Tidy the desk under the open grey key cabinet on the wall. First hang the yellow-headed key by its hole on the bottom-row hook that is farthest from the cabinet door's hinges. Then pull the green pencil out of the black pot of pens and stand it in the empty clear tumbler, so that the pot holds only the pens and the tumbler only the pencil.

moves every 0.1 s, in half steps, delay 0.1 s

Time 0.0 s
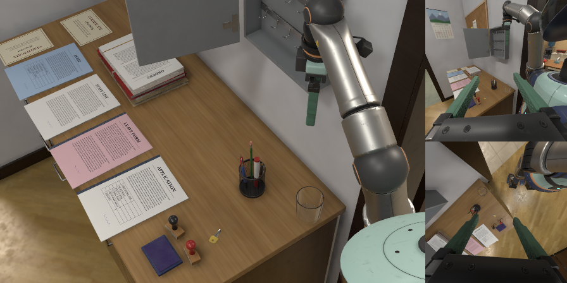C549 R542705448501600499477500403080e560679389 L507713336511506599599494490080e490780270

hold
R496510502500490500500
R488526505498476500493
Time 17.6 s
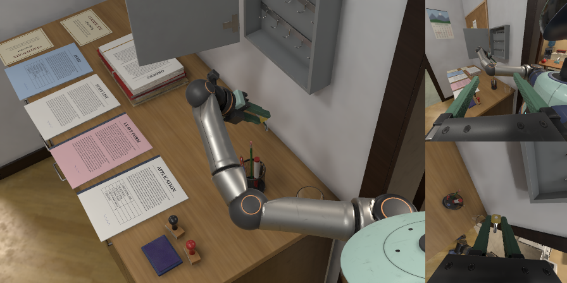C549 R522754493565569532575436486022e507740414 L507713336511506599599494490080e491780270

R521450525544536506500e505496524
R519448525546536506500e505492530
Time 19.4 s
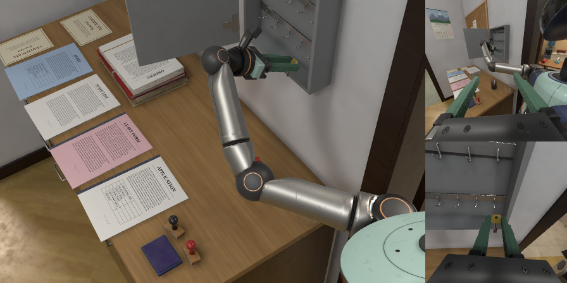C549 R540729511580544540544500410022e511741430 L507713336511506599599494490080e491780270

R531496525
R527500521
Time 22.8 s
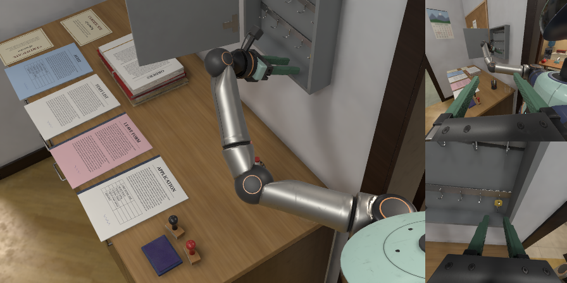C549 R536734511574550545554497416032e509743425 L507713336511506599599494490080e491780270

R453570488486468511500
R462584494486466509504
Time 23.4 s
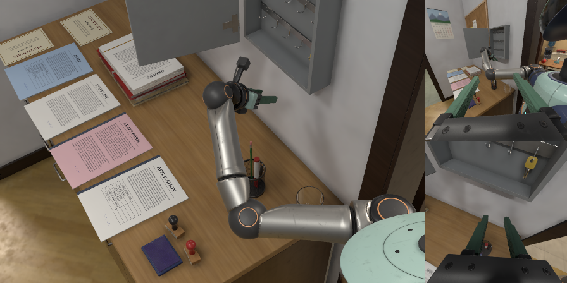C549 R522759508548564560581494442036e506751407 L507713336511506599599494490080e491780270

R470588497492464506500
R468586498494464506500
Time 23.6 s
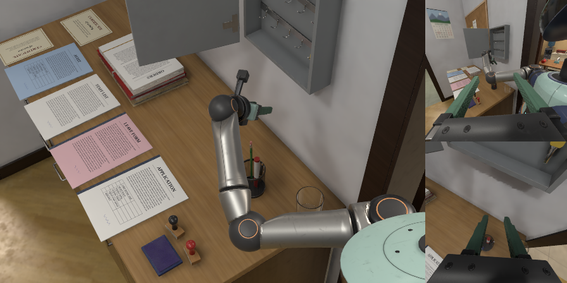C549 R519768508538567564588494454036e507754402 L507713336511506599599494490080e491780270

R470586497494462506500
R474586501496466506500
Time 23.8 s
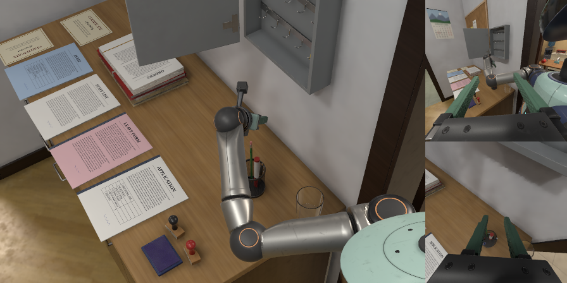C549 R517775507530568567593495463036e507756400 L507713336511506599599494490080e491780270

R480580507498472504500
R487572513498480502500
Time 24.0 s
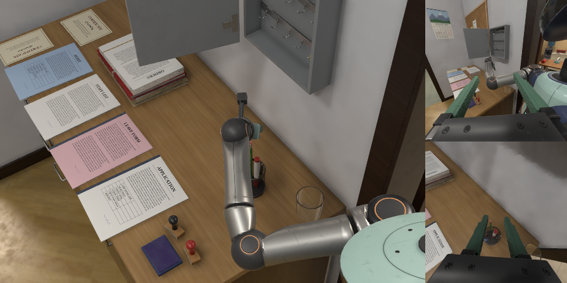C549 R513787508518570569598497478036e508760396 L507713336511506599599494490080e491780270

R493564516
R499552516
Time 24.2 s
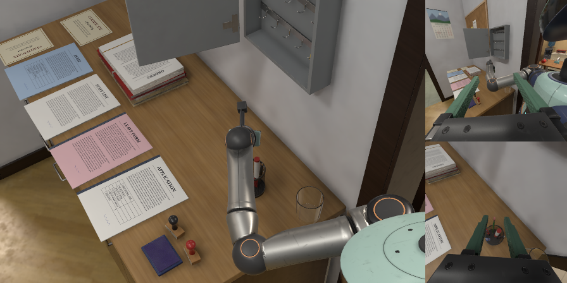C549 R512793509514570570599497484036e508762397 L507713336511506599599494490080e491780270

R501538514
R500522510
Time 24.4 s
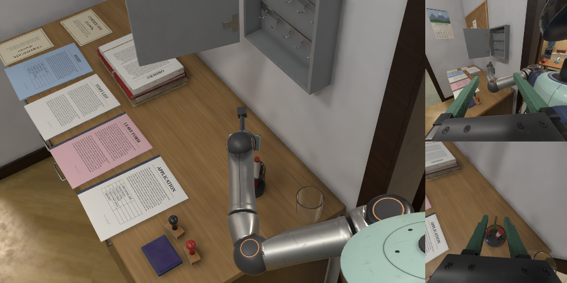C549 R512799510513571570599497485036e508764398 L507713336511506599599494490080e491780270

R500510504
R500504502
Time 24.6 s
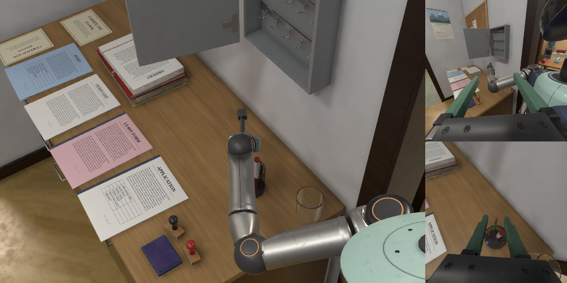C549 R512802512513571570599497485036e509766399 L507713336511506599599494490080e491780270

hold
R500500500
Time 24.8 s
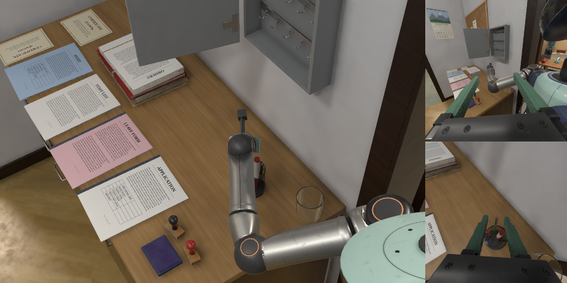C549 R512802512513571570599497485036e509766399 L507713336511506599599494490080e491780270

hold
hold
R502514504
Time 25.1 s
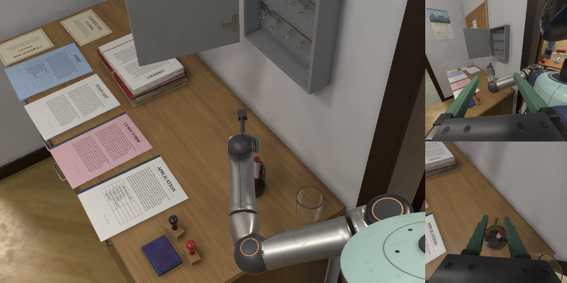C549 R512802512513571570599497485036e509766399 L507713336511506599599494490080e491780270

R504528510500502500493
R505534514500504500500
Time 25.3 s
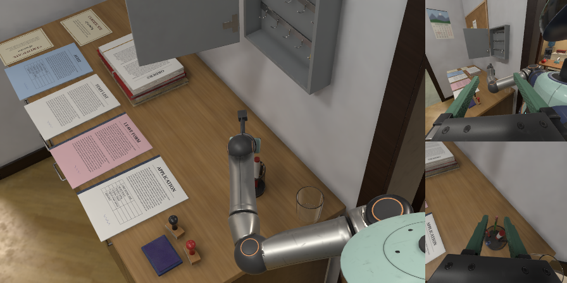C549 R513804512513571570599497484036e509767400 L507713336511506599599494490080e491780270

R505532514500504500492
R505526512
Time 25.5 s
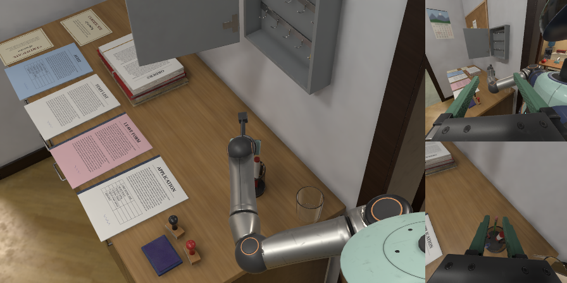C549 R513808514514571569598497482023e509769402 L507713336511506599599494490080e491780270

R504520510
R500510506
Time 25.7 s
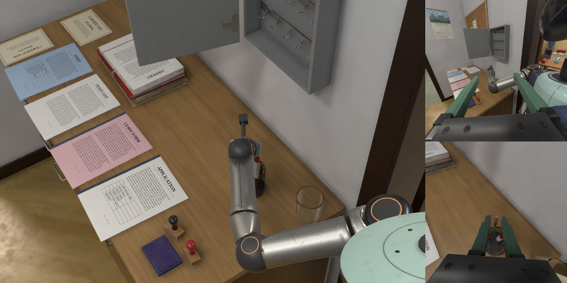C549 R514811515515571569598497482023e510771403 L507713336511506599599494490080e491780270

hold
hold
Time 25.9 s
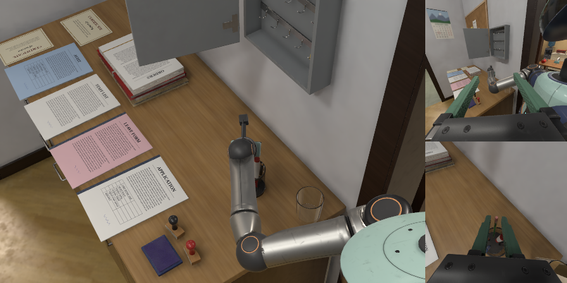C549 R514811516515571569598497482023e510771403 L507713336511506599599494490080e491780270

R500500500500500500483
hold
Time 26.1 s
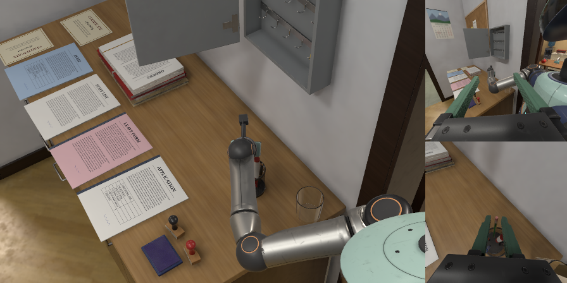C549 R514811516515571569598497482022e510771403 L507713336511506599599494490080e491780270

hold
hold
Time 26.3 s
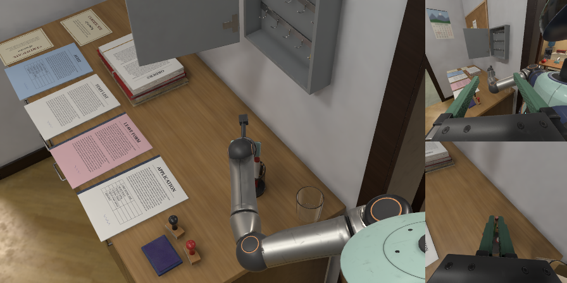C549 R514811516515571569598497482007e510771403 L507713336511506599599494490080e491780270

hold
R500500500500500500497
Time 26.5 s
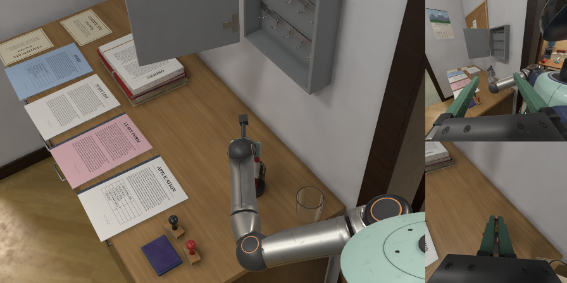C549 R514811516515571569598497482007e510771403 L507713336511506599599494490080e491780270

hold
hold
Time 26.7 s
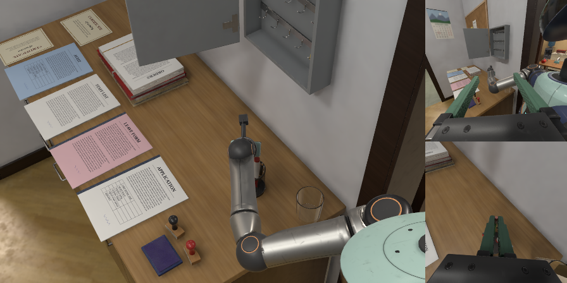C549 R514811516515571569598497482006e510771403 L507713336511506599599494490080e491780270

R500478502
R500456502
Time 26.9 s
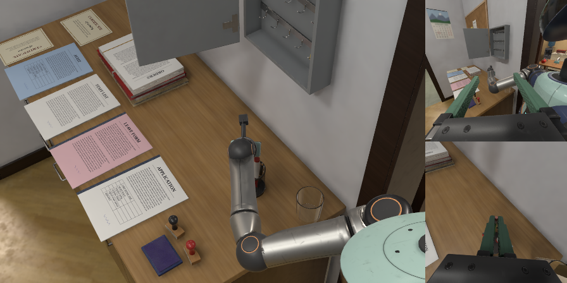C549 R514810516515571569598497482006e510770403 L507713337511506599599494490080e491780270

R500434504
R500420506
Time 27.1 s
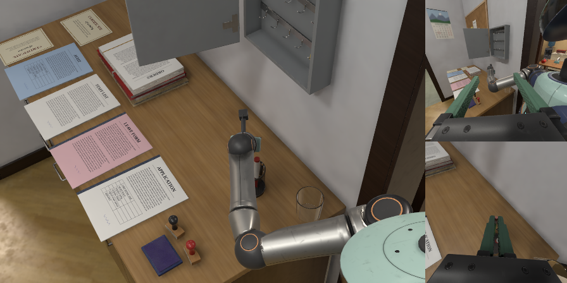C549 R514805516515571569598497482006e509769404 L507713336511506599599494490080e491780270

R500406510
R500398510
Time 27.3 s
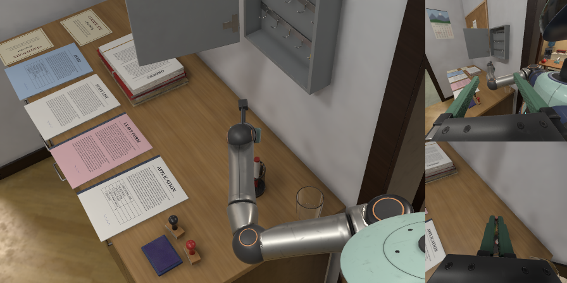C549 R514793517514571569598497482006e508762406 L507713336511506599599494490080e491780270

R500396510
R502398508
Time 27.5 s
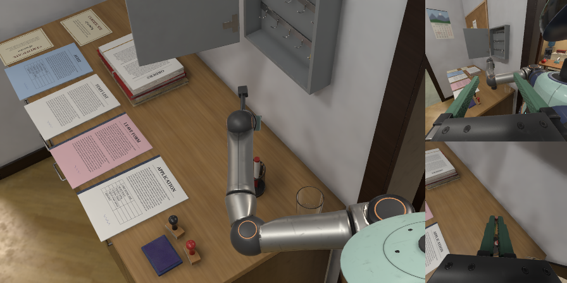C549 R513784518514571569598497482006e507759407 L507713336511506599599494490080e491780270

R518418497500508500500
R537440484498516500500
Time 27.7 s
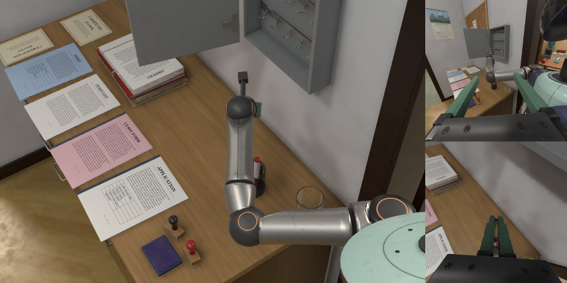C549 R514773519515571569598497482006e507753409 L507713336511506599599494490080e491780270

R562470467496526500500
R584492452496534502500
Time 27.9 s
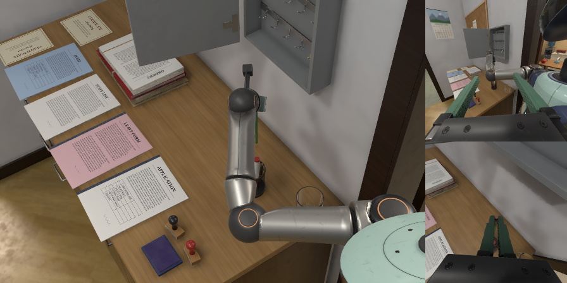C549 R519768516520571567597497474006e506749409 L507713336511506599599494490080e491780270

R591508442498538500500
R589514440498538500500
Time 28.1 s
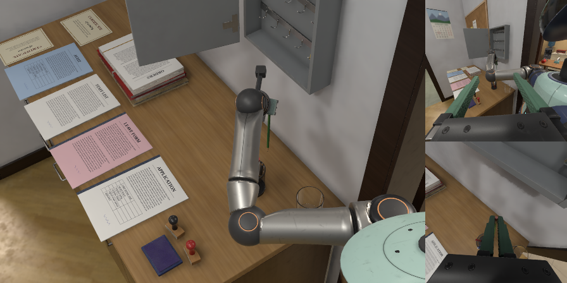C549 R529768511528572563592498462006e506749407 L507713336511506599599494490080e491780270

R587522440500538500500
R587530438500538498500e505552484
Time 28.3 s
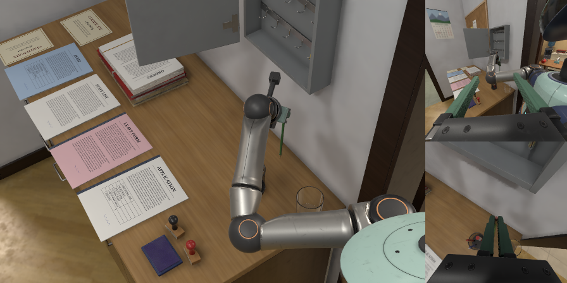C549 R538769504536573558586498449006e506752405 L507713336511506599599494490080e491780270

R583532436502538496500e512580493
R577532438502536496500e520594505
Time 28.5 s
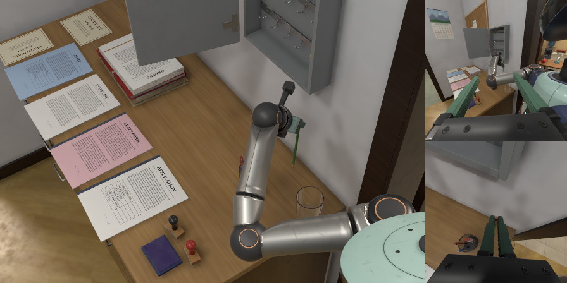C549 R550773495547572552576497435006e508761402 L507713336511506599599494490080e491780270

R566532447502532498500e525594511
R550534460502526498500e529584513
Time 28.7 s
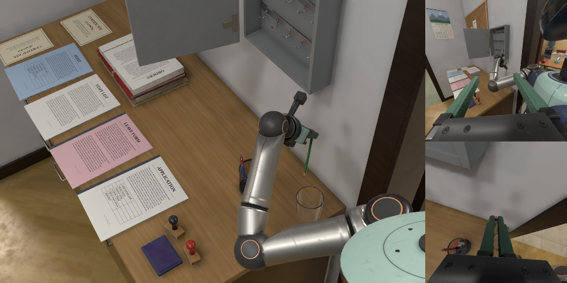C549 R557777489553571546567498426006e510772403 L507713336511506599599494490080e491780270

R527532477500514498500e524560507
R512528491e518538501
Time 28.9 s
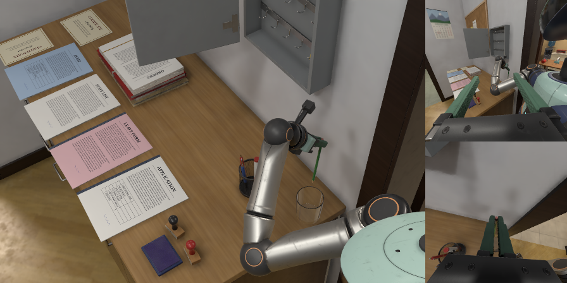C549 R561780486556570543563498422006e513779404 L507713336511506599599494490080e491780270

R504518498e512526503
R500508500e508518506
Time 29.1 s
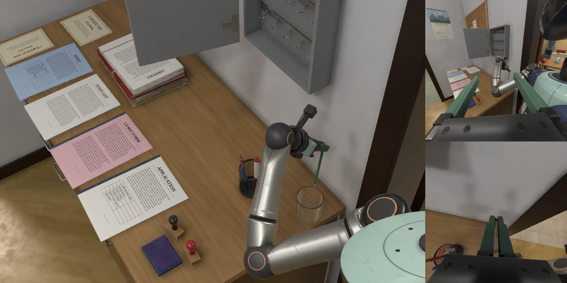C549 R561782486557570543563497422006e514780403 L507713336511506599599494490080e491780270

Re504510504
hold
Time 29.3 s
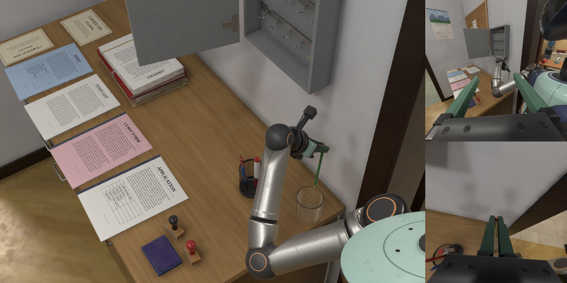C549 R561783486557570543563497422006e515782404 L507713336511506599599494490080e491780270

hold
Re506512510
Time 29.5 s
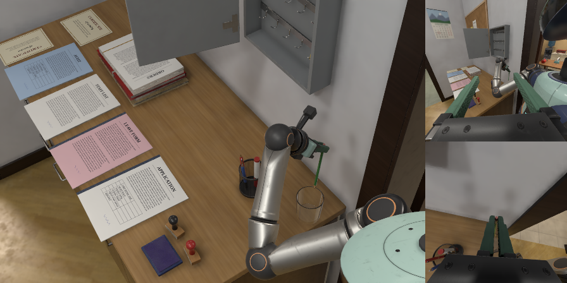C549 R561783486557570543563497422006e515783404 L507713336511506599599494490080e491780270

Re521536525
Re532550537
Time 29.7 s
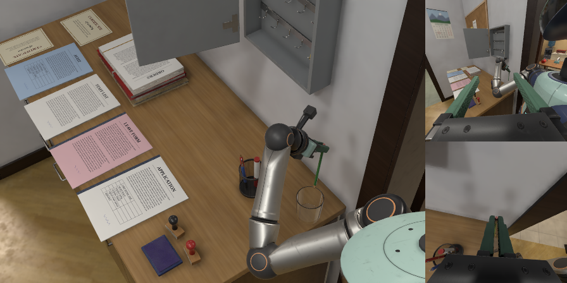C549 R561783486557570543563497422006e516784405 L507713336511506599599494490080e491780270

Re538550542
Re542548546
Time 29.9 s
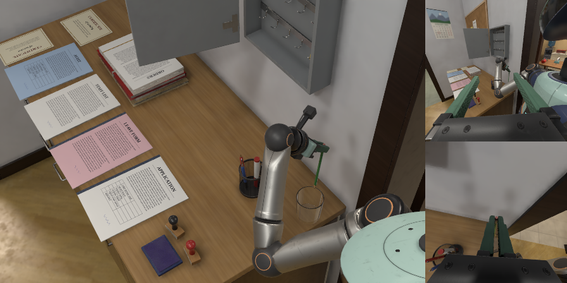C549 R561783486557570543563497422006e519789409 L507713336511506599599494490080e491780270

R500504500e544544544
R502522498502502502500e543544524
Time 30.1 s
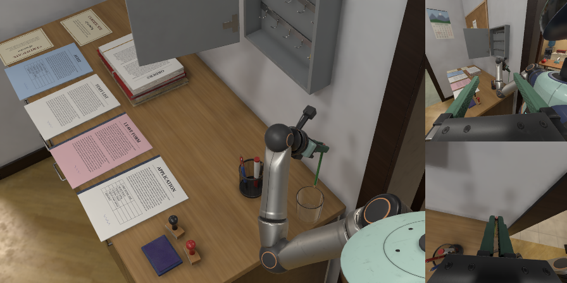C549 R561783486557570543563497422006e524794414 L507713336511506599599494490080e491780270

R504542498e538540494
R504560502
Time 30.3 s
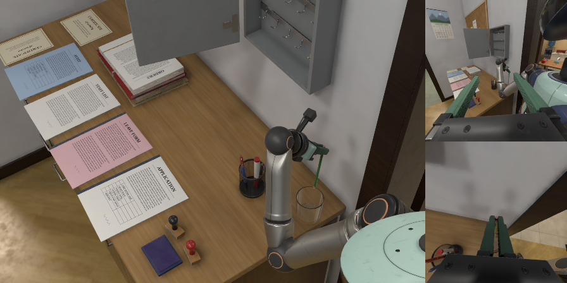C549 R561786486557570543562498422006e529799417 L507713336511506599599494490080e491780270

R502568504
R502570504e549542480
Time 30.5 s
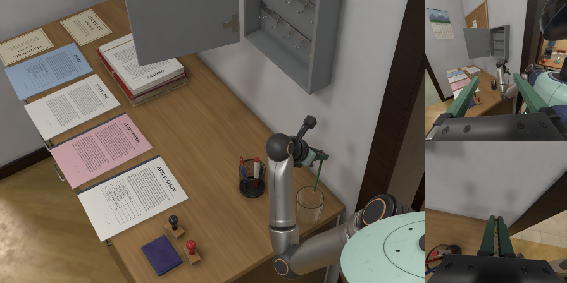C549 R562793486557570543562498421006e532803414 L507713336511506599599494490080e491780270

R502566504e555542487
R502552502e546532492
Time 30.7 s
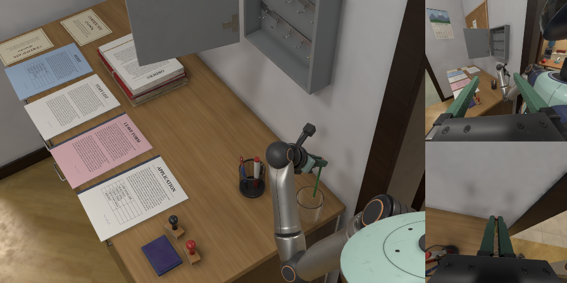C549 R562800487557570543562498421006e537807412 L507713336511506599599494490080e491780270

R500536500e530520493
R500524502e522514495
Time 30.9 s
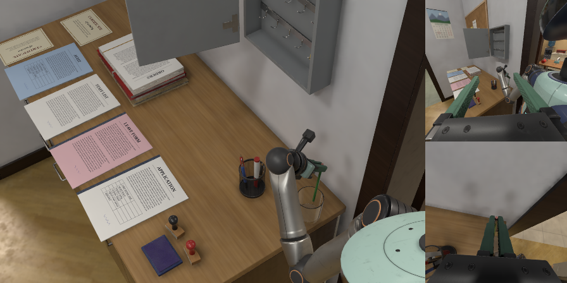C549 R562805487557570543562498421006e542811411 L507713336511506599599494490080e491780270

R500520502e518510497
Re512506499
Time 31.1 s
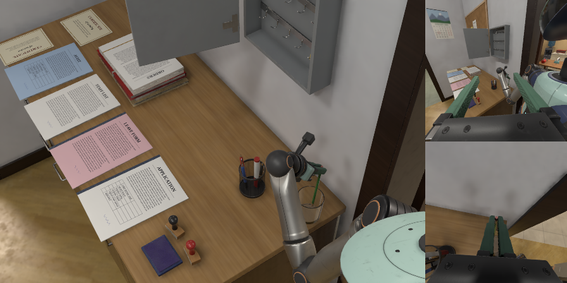C549 R562808487557570543562498421006e544812410 L507713336511506599599494490080e491780270

R500504500
hold
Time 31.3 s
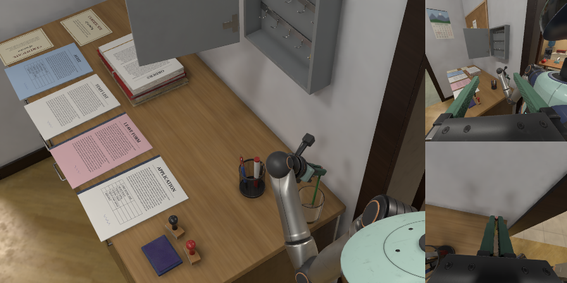C549 R562809487557570543562498421006e546813410 L507713336511506599599494490080e491780270

hold
R500500500500500500505
hold
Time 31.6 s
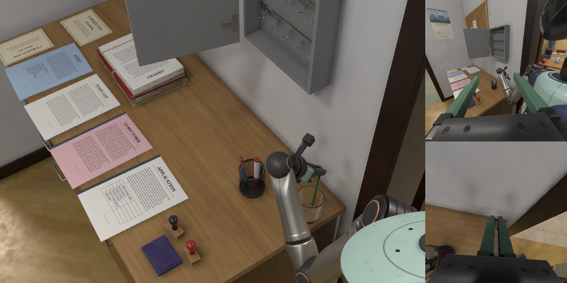C549 R562809487557570543562498421006e546813410 L507713336511506599599494490080e491780270

hold
hold
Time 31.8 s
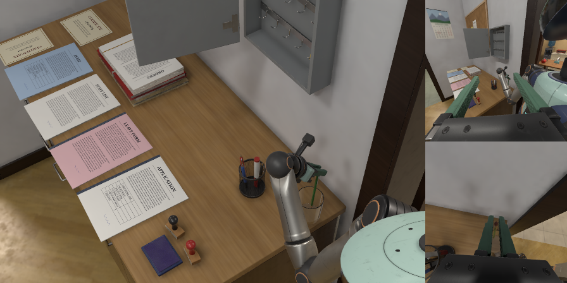C549 R562809487557570543562498421011e546813410 L507713336511506599599494490080e491780270

R500500500500500500504
hold
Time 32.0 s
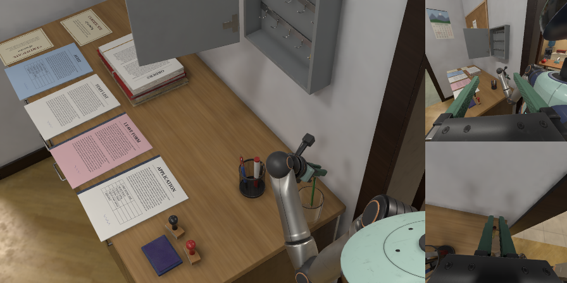C549 R562809487557570543562498421011e546813410 L507713336511506599599494490080e491780270

R498496498500500500524
R490482492
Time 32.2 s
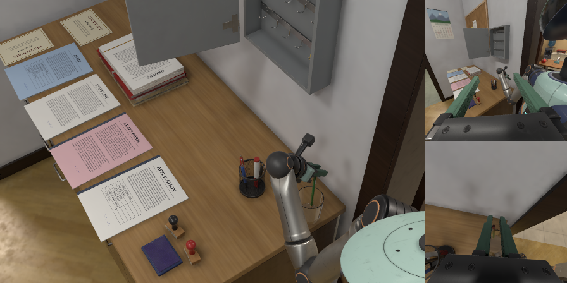C549 R562809487557570543562498421015e546813410 L507713336511506599599494490080e491780270

R479464485500500500533
R471446477
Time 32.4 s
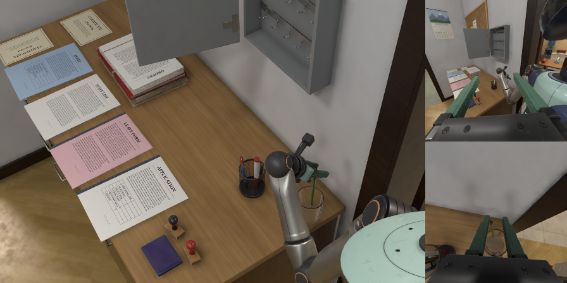C549 R561806486557570543562498421038e543811411 L507713336511506599599494490080e491780270

R467436472500500500531
R465430472e450466504
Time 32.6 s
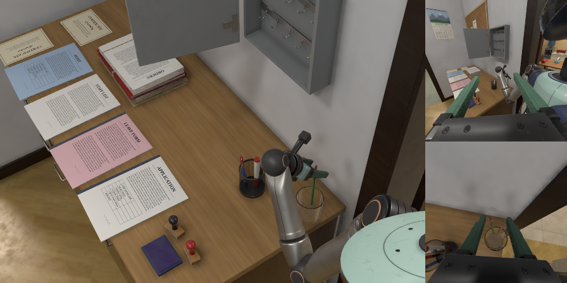C549 R558802484557570543562498422051e541810411 L507713336511506599599494490080e491780270

R469434475500500500520e442458493
R475450481e447458481
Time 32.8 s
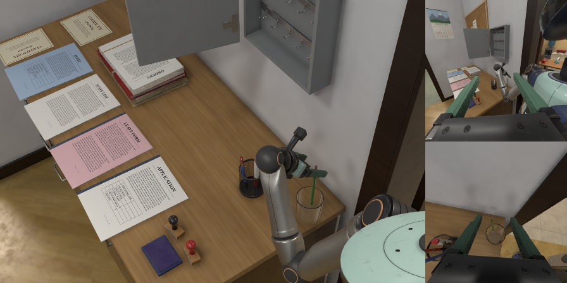C549 R553792480556570543562499422074e532804411 L507713336511506599599494490080e491780270

R483468487e461466478
R492484494e479482485
